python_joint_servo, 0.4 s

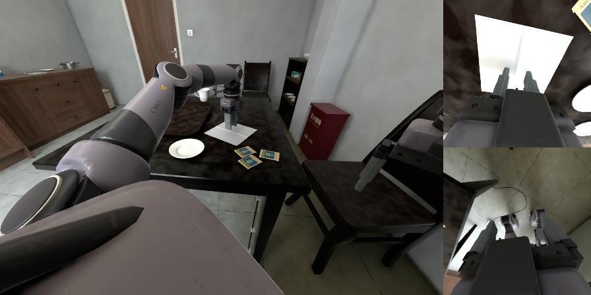R joints 113 4 -89 73 -69 99 -109, 435 12 876, 0 0 -100, 0 -100 0, 94. L joints -63 136 40 39 126 -87 -90, 532 534 793, 0 -1 -100, -97 -25 0, 34. Torso joints 137. Camera 113 70 1081, 52 66 -55, 79 -62 0
right.servo_j([1.974, 0.062, -1.560, 1.268, -1.196, 1.720, -1.904])
right.gripper.move(0.094)
left.servo_j([-1.103, 2.376, 0.697, 0.673, 2.206, -1.522, -1.575])
left.gripper.move(0.034)
torso.move(0.137)

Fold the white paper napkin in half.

left.servo_j([-1.139, 2.392, 0.702, 0.643, 2.212, -1.516, -1.584])
